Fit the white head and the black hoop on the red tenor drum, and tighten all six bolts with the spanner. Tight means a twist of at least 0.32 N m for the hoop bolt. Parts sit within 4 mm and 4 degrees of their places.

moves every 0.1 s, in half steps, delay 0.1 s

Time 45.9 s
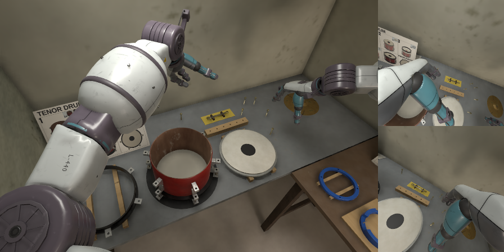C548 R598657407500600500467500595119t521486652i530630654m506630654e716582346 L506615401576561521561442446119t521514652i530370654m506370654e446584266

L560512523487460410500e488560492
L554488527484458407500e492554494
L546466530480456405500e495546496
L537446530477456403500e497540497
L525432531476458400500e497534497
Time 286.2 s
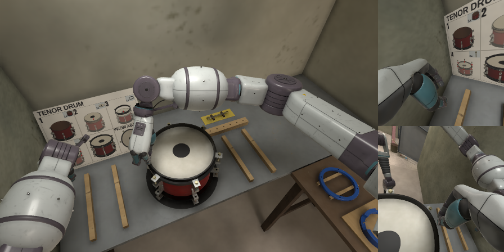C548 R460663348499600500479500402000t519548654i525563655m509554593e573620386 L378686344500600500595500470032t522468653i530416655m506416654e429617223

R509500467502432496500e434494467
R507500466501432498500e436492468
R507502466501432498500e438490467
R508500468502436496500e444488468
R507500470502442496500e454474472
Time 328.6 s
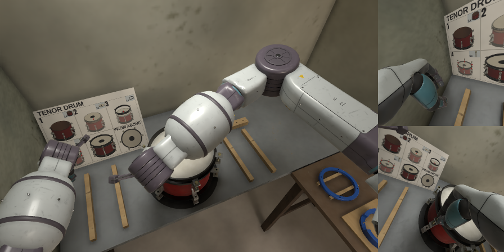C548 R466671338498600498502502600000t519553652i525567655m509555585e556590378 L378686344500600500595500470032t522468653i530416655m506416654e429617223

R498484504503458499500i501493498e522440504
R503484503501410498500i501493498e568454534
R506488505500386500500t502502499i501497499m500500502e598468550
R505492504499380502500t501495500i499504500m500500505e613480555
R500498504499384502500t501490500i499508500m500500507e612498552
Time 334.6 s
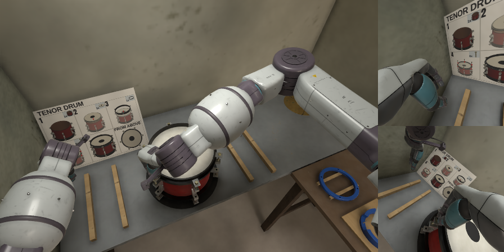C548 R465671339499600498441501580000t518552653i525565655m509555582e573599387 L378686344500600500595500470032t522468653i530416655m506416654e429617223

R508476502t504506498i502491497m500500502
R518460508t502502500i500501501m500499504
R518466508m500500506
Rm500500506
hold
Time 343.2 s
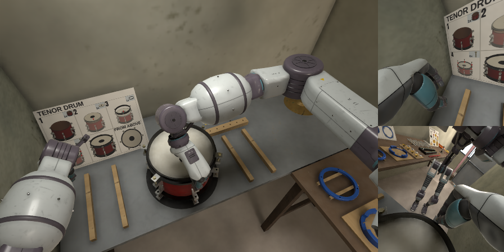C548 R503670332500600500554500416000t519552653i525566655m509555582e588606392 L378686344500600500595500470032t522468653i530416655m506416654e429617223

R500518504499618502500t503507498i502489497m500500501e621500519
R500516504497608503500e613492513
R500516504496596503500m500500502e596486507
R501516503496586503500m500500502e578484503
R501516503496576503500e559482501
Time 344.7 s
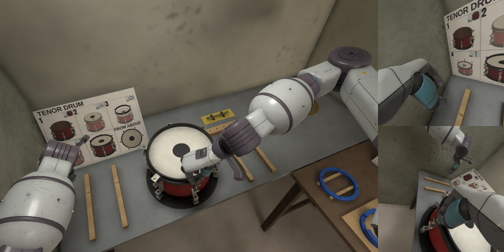C548 R503670333501600499401501517000t519553653i525566656m509555585e622603397 L378686344500600500595500470032t522468653i530416655m506416654e429617223

R503516499503600499500e390526495
R503516499503608499500e366534484
R501516498503616497500t503505499m500499501e353540474
R502514496502612496500e361540466
R502514496503600495500e375488466
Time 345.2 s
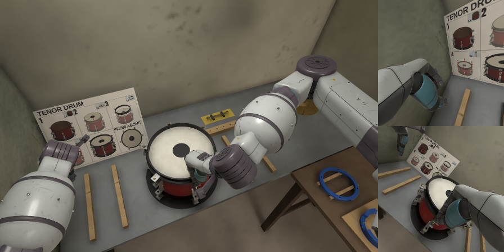C548 R503671334498600498454501589000t518553653i525565655m509555585e596609394 L378686344500600500595500470032t522468653i530416655m506416654e429617223

R502510496503588495500t504500500i500499500m500500503e391428469
R501500498504558495500t504505499i501491497e425408476
R501488498504522495500m500500501e461416484
R502484501502476496500t504503500i500497499m500500501e505418498
R504486502501440498500t504501500i499500500m500500502e543434511
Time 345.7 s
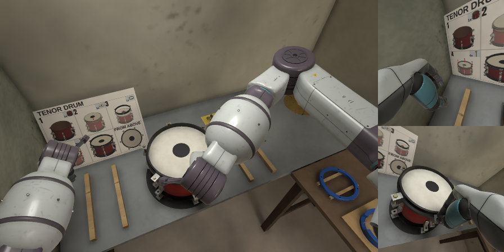C548 R503670333499600500514500599000t517551653i525564655m509554588e575596388 L378686344500600500595500470032t522468653i530416655m506416654e429617223

R505490503500422500500t504501500m500500503e572458520
R504494502498406499500t504498500i500501500m500500503e600472527
R498496504497392501500t504494500i499508501m500500503e630480529
R498498504499390502500t503491500i498513501
R500496504498394504500t503492500i499507500e641498519
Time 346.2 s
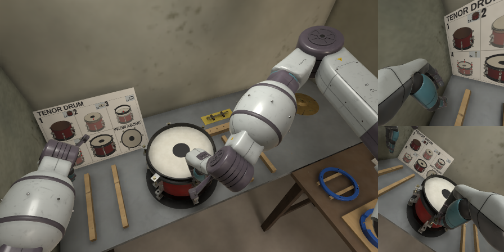C548 R503668333501600500445501583000t519548653i525565655m509554591e594584393 L378686344500600500595500470032t522468653i530416655m506416654e429617223

R500496504497400503500i499508499
R498496504496410503500e602494503
R497498501497420503500
R495498502497426503500t500505500i501495500
R496502500495434502500t500506500i501496500e527468495
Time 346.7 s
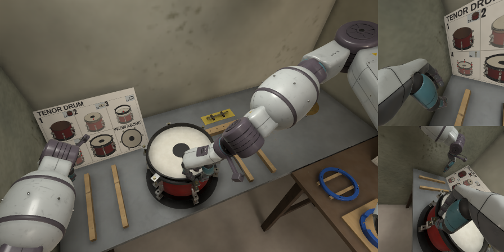C548 R503667334501600502401501513003t522541653i524575655m509554592e620582395 L378685344500600500595500470032t522468653i530416655m506416654e429616223

R495498502496442500500t500506500i501495500
R495496502497446501500t500506500i500495500
R495498502497446501500t500505500
R495500502497446501500t500505500i501495500e491526505
R494498499497444501500t500504499i501496499e490564511
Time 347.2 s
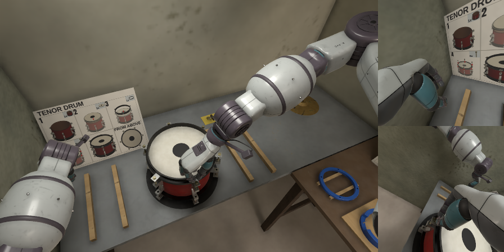C548 R502667334500600501406501465000t522548654i524569655m509554592e622576394 L378686344500600500595500470032t522468653i530416655m506416654e429617223

R496500498498444499500t500508497i501491497m500500497
R496496500498442499500t500511497i501489497m500499496
R497498497498436499500t501513496i502487496
R496500494498424499500m500500496
R494498493500414500500t501508498i501492498m500500496e424534498
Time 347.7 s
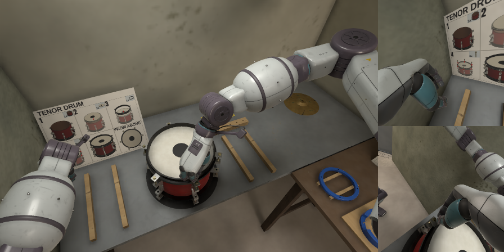C548 R502667334500600500440500420000t521551654i525566655m509553589e617589396 L378686344500600500595500470032t522468653i530416655m506416654e429618223

R495500491501402498500m500500496e400522491
R496498489501388498500t501506498i501494498m500501497e380516484
R498500486500380496500t500502499i500499500m500501502e370514477
R500496487502378496500m500501505e373504470
R501496489502412496500i500501500m500500506e406496474
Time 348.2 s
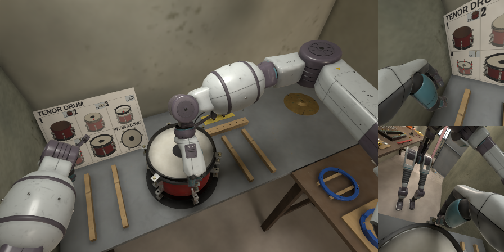C548 R501666332499600500527500404000t521549654i525564655m509554584e593596394 L378687344500600500595500470032t522468653i530416655m506416654e429618223

R501498494502460496500t501504499i500499500m500500505
hold
Rt501503499i500501500m500500502
Rt501508498i501494498
Rt501511497i502490497m500500497
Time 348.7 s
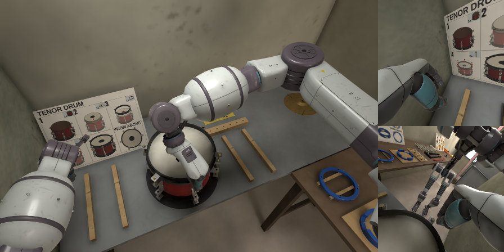C548 R501665330500600500562500422000t521549654i525566655m509554592e581596390 L378686344500600500595500470032t522468653i530416655m506416654e429617223

R496502498t501513496i502487496m500500496
Rt501509497i501491497
R500502500t501501500i500499500m500500496
Rm500500499
Rm500500502
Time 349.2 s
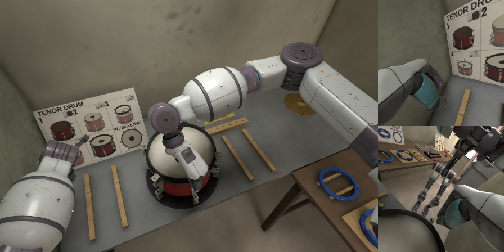C548 R501666330500600500562500422000t520550654i525564655m509554588e581596390 L378686344500600500595500470032t522468653i530416655m506416654e429617223

Rm500500505
hold
R504508502m500500503
R513522510
R516530512500502500500
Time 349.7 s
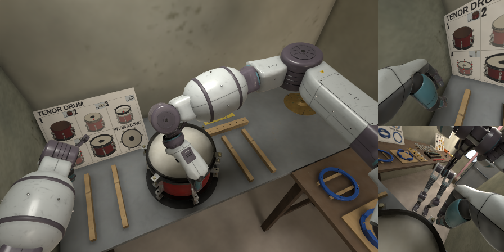C548 R501666330500600500562500422000t521549654i525565655m509554591e581596390 L378686344500600500595500470032t522468653i530416655m506416654e429617223

R509530509500508500500m500500501
R501522503500536500500e533508509
R500518500500578500500e573504519
R501518503500608500500t502516495i502486495m500500498e605502525
R502518505499620502500t502511497i501491497m500499496e620500523
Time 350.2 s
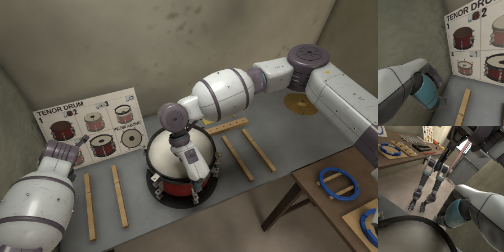C548 R503670332500600501538501408000t520549654i525565655m509554593e590598393 L378686344500600500595500470032t522468653i530416655m506416654e429617223

R500518504497614501500e616492516
R500518504496600503500t503502499i500501500m500500496e595484509
R501518503496590503500m500501499e580476504
R503516504496578503500t503510498i501492498m500501499e562474500
R503516504496566503500t504511498m500500499
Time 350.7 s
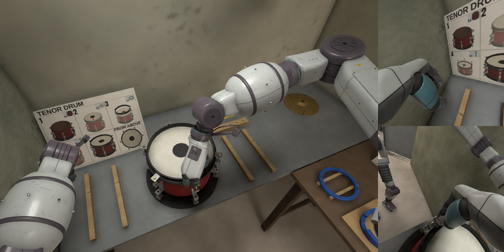C548 R502671332501600501447502415000t518550653i525564655m509554588e614592396 L378687344500600500595500470032t522468653i530416655m506416654e429618223

R504516502497560501500m500500498
R503516499499558502500
R503518499500558500500e518496499
R503518499500558500500
R502518501500558500500m500500499
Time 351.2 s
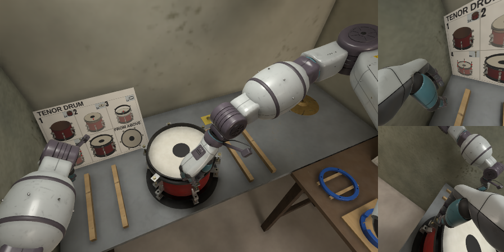C548 R502671333501600500410501456000t517552653i525566656m509554586e622585396 L378686344500600500595500470032t522468653i530416655m506416654e429617223

R500518500499558502500
R500518500499562502500
R500516500500570500500e473532505
R501516498500578500500e449528501
R501518498500588500500e424526498
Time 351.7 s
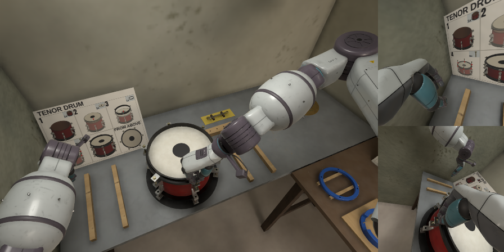C548 R503671333500600499401500510000t517553653i525566656m509554585e621590396 L378686344500600500595500470032t522468653i530416655m506416654e429618223

R501518498500600500500e396526496
R501518498501608498500e367528487
R499516497503614497500e351530479
R499516497503616497500e351536468
R499516497503614497500e367546464
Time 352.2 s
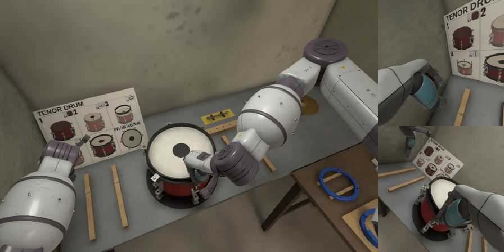C548 R503671333499600498446501584000t517553653i525567656m509554585e596595394 L378686344500600500595500470032t522468653i530416655m506416654e429617223

R498514499502604496500e391534465
R498504499503568495500e426492474
R498492499503524495500t505500500i500498500m500500501e461448484
R498488499503478499500t505507498i501490497e502426496
R499486502502442501500t504501500i500498500e539436507
